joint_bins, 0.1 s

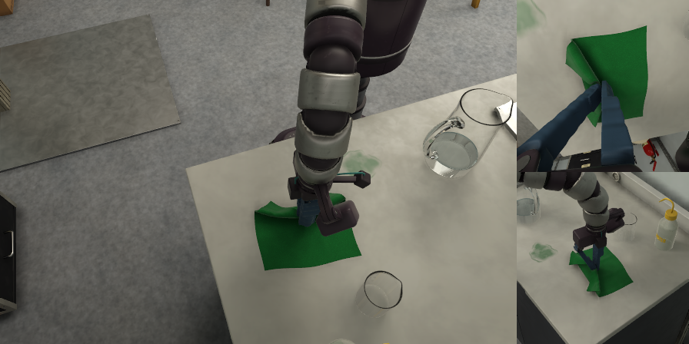R joints -28 29 -18 5 1 24 73, 425 551 876, 0 0 -100, 16 99 0, 1. Torso joints 324. Camera 624 867 1680, -14 -50 -85, -95 32 -2

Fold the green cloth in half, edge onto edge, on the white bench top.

131 128 126 129 132 124 127 1 128
